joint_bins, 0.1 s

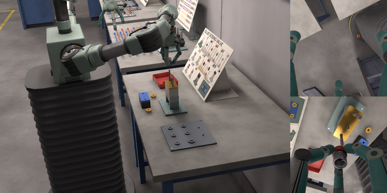R joints 111 34 -96 97 -110 114 30, 494 -158 232, 0 0 -100, -100 8 0, 23, tips 0 -17 146, 18 10 146, -18 10 146. L joints -3 125 28 123 -82 107 -82, 305 336 323, 0 0 -100, 0 -100 0, 142, tips 0 82 147, 71 -41 147, -71 -41 147. Torso joints 355. Base. Camera 21 -1684 864, 19 87 -45, 97 -25 -7

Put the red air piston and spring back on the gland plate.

127 132 127 131 127 127 127 14 128 128 128 128 128 128 128 128 128 128 128 128 128 128 128 128 255 128 128 128 128 128 128 128 128 128 128 128 128 128
